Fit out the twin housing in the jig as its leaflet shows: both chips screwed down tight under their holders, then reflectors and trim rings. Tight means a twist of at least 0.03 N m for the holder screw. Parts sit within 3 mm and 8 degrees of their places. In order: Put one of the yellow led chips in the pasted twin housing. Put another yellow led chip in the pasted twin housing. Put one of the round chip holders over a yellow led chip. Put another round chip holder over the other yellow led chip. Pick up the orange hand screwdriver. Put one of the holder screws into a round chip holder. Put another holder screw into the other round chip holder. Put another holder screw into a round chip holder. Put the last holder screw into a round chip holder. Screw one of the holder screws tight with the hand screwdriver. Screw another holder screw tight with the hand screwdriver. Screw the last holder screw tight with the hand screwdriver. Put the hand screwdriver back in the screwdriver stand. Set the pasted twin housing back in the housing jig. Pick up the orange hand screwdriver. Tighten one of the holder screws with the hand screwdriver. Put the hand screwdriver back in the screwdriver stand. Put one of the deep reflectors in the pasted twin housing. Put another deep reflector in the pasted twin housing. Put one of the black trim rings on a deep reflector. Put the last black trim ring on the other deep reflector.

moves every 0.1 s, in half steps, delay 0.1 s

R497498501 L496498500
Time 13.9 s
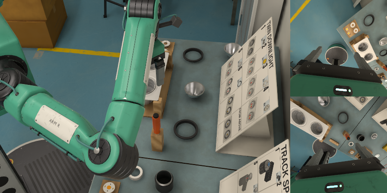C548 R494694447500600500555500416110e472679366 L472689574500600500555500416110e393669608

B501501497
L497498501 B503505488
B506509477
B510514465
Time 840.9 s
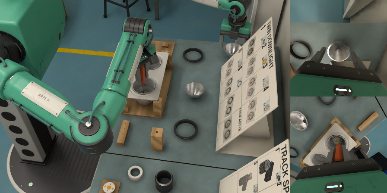C548 R486737484501600499426500432025e455701399 L578760545500600500594500465086e495702590

R498508499499518502500
R498508499499520502500
R500506500499520502500
R498502499500514500500
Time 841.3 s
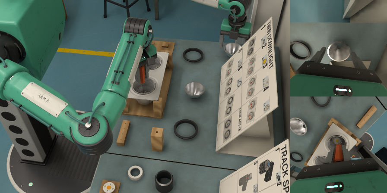C548 R486737484500600500418500443025e455702399 L578760545500600500594500465086e495702590

R496498500
R497496503498500499500
R497496503498496499500
R497498501500496500500
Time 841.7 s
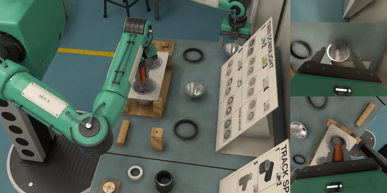C548 R486737484500600499415500448025e455702399 L578760545500600500594500465086e495702590

hold
R498498499500496500500
hold
R498498499500496500500
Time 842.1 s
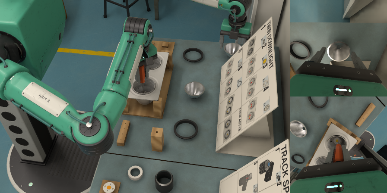C548 R486737484500600499416500446025e455701399 L578760545500600500594500465086e495702590

hold
R497498501500498500500
R497498501500496500500
hold
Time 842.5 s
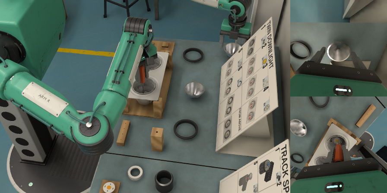C548 R486737484500600499417500444025e455701399 L578760545500600500594500465086e495702590

R498496499
R498494499
R498492499
hold
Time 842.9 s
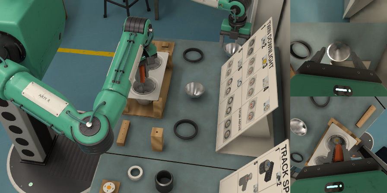C548 R486736484500600499418500443025e455701399 L578760545500600500594500465086e495702590

hold
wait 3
Re499490497
hold
R496498499501480498500e500476494
